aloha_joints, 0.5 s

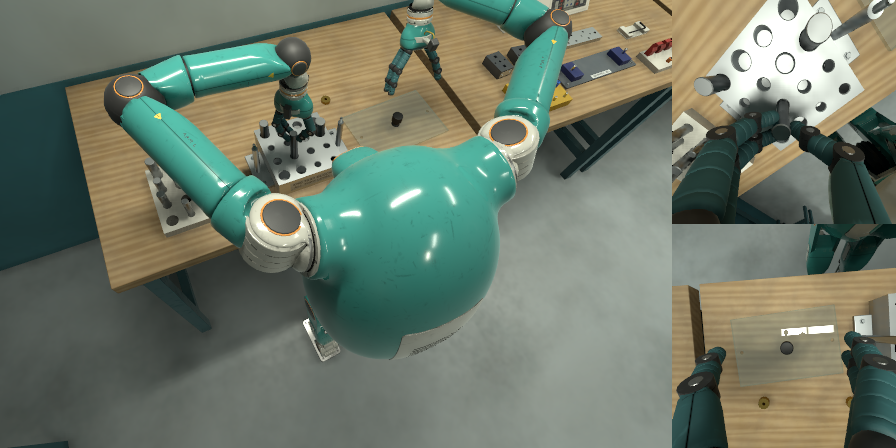R joints 85 73 -64 103 114 -107 -37, 371 -273 1048, -34 1 -94, 2 100 0, 126, tips 0 -75 146, 12 74 147, -12 74 147. L joints 98 51 -75 119 -81 86 -46, 348 75 1004, 0 0 -100, -70 -71 0, 10, tips 0 14 145, 12 -13 147, -12 -13 146. Torso joints 487. Base. Camera -236 296 1771, 37 -25 -89, -41 -91 8
[1.705, 0.889, -1.312, 2.085, -1.415, 1.501, -0.796, 0.08, 0.000, 0.014, 0.145, 0.012, -0.013, 0.147, -0.012, -0.013, 0.146, 1.482, 1.274, -1.119, 1.790, 1.997, -1.867, -0.647, 1.00, 0.000, -0.075, 0.146, 0.012, 0.074, 0.147, -0.012, 0.074, 0.147, 0.487, 0.000, 0.000, 0.000]

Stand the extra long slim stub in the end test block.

[1.635, 0.864, -1.362, 2.095, -1.514, 1.454, -0.781, 0.00, 0.000, 0.001, 0.140, 0.012, -0.002, 0.143, -0.012, -0.004, 0.142, 1.482, 1.275, -1.119, 1.791, 1.997, -1.866, -0.647, 1.00, 0.000, -0.075, 0.146, 0.012, 0.074, 0.147, -0.012, 0.074, 0.147, 0.487, 0.000, 0.000, 0.000]
